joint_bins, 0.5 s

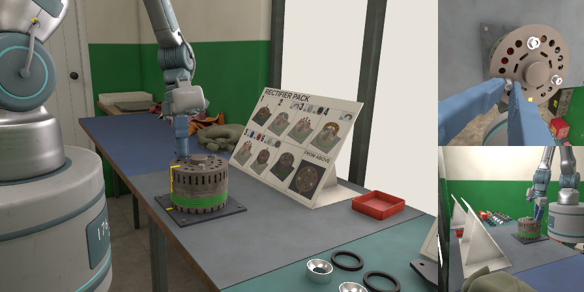R joints -47 28 128 -21 36 -123, 326 240 135, 4 -26 -96, 14 -96 26, 12. Torso joints 255. Camera 328 -631 399, 10 96 -27, 99 -11 0

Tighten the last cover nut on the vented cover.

135 131 120 153 139 170 26 128
